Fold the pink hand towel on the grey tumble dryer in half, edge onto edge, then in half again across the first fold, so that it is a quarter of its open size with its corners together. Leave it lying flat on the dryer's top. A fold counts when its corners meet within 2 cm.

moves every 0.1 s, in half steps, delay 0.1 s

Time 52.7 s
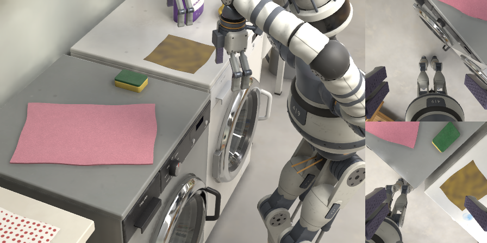C538 R497720659500600500464500593120e558678635 L531718577500600500465500593120e583681539

hold
R500502500
R498508499501494496500
R497518495503484490500
R496532492507474482500e482504506
R494544488510464478500e475506508
R494554485510452472500e468510511
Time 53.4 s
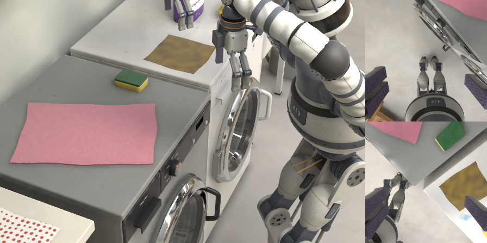C538 R496724658508600504452501588120e554679636 L531718577500600500464500593120e583681539

R494562479508440468500e460514511
R492564475506432464500e457516515
R488568470502422463500e453520516
R486572466497416462500e448526517
R483572461493410464500e448528520
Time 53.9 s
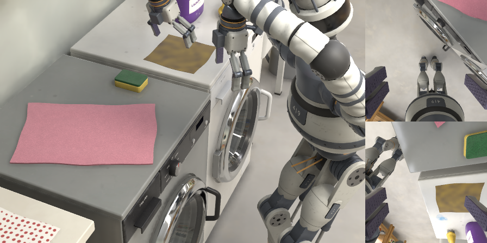C538 R494741652531593522413518547120e542684639 L531718577500600500464500593120e583681539

R478566454489406466500e450530521
R475560449482404468500e448534523
R471554441476404473500e451534525
R466548437470408476500e453538529
R462536436467414484500e461534530
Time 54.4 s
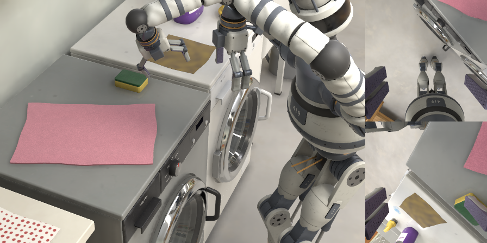C538 R488756639531587538418545465120e529693645 L531718577500600500464500593120e583681539

R461528437465418490500e461534533
R458518440463426495500e464532535
R453506447463434498500e466534532
R450496457465442502500e474530533
R450492467467450506500e475530534 Le500500500
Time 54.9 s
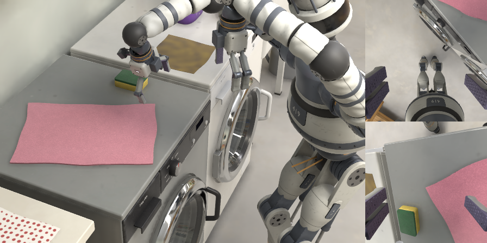C538 R477761624516595526465530411120e520703652 L531718577499600500464500593120e583681539

R451490478470460509500e476528532
R452484490474468510500e483522530
R457488496477474510500e485522529
R463490501482480509500e487520526
R469490503485486509500e489512520
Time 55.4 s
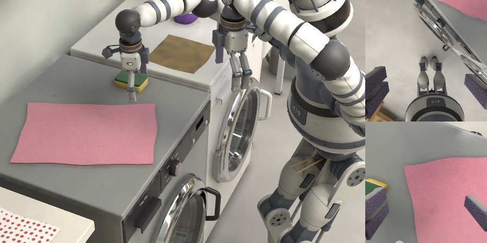C538 R465758620504600506494506400120e515709659 L531718577500600500464500593120e583682539

R478492505489492507500e495506516
R486496504495496503500e500506510
R493500502499498502500
hold
hold
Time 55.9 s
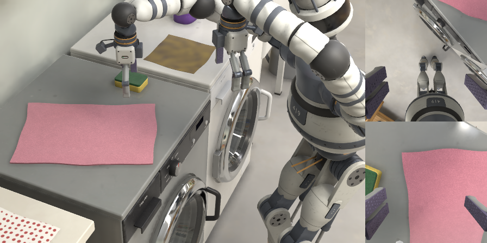C538 R461757621500600500501500400120e514711660 L531718577500600500464500593120e583681539

hold
R501510498500500500489
R501522498500500500477
R503538500
R504550498499500502466
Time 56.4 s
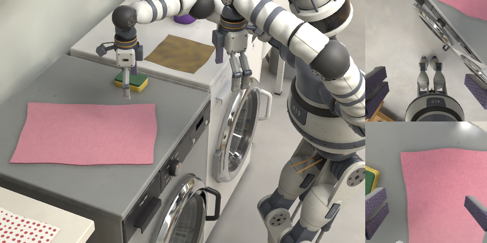C538 R461761621500600500500500400114e513712662 L531718577500600500465500593120e583681539

R504562495
R503564497500500500487
R503564497
R504558498
R504544498
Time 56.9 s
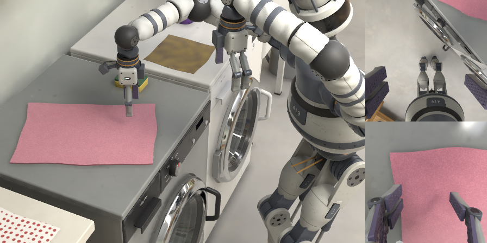C538 R462777620500600500501500400080e511717665 L531718577500600500464500593120e583681539

R501530498
R501516498
hold
hold
hold
hold
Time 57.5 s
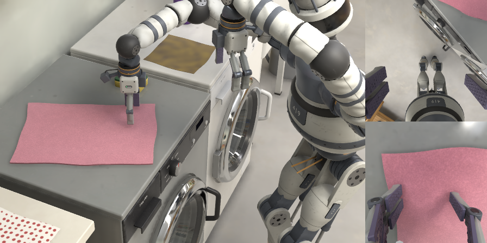C538 R462781619500600500501500400080e511718666 L531718577500600500464500593120e583681539

R500502500
R500506500e496512505
R499512502e496512505
R499514502
R500512500498498499500
R500510500
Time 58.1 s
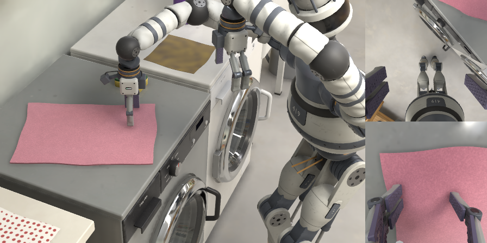C538 R462783620500600500501500400080e510720667 L531718577500600500464500593120e583682539

R500512500
R500514500
R500500500
hold
hold
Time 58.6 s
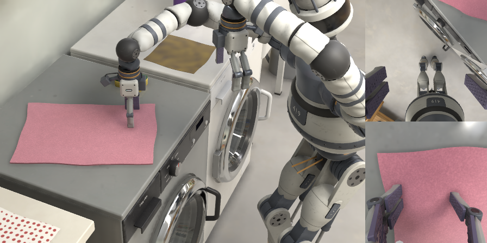C538 R462784619500600500502500400080e510720666 L531718577500600500464500593120e583682539

hold
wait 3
R500504500
R506504502
R516504505499502502500
R529504508500504500500
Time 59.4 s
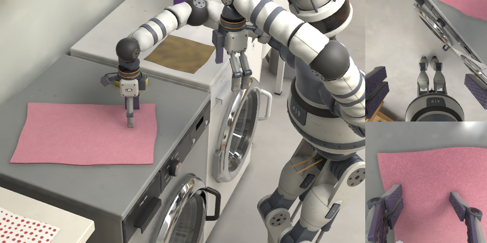C538 R463784620500600500501500400080e511719668 L531718577500600500465500593120e583682539

R541504513500504500500
R551504516500506500500
R560504518498506499500
R565504519500506497500
R566504520500506497500e512492548
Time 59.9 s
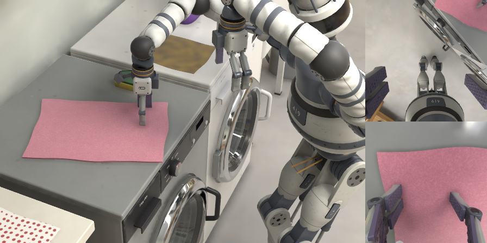C538 R475784623499600499497499400080e513714679 L531718577500600500464500593120e583682539

R562504519500508497500
R553504517
R541504513500504497500
R529500508
R515484504500502497500
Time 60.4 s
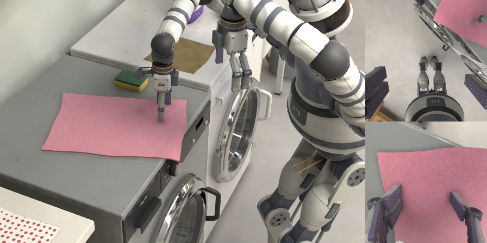C538 R487784627499600500492500400080e516712688 L531718577500600500464500593120e583682539

R506470502
R500472500
hold
R500498500
hold
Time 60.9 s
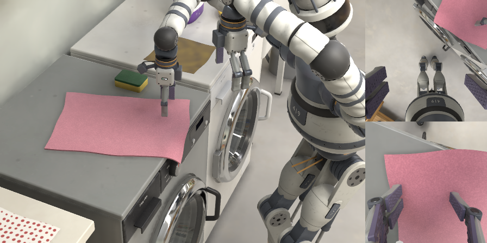C538 R489779627500600499492499400080e517710688 L531718577500600500464500593120e583682539

hold
R487500497501500506500 L492510507500502500492
R469498493503500513500 L483524515499506502485
R444494490505500519500 L467546525499512504500
R426488487507498526500 L455562533498516506477
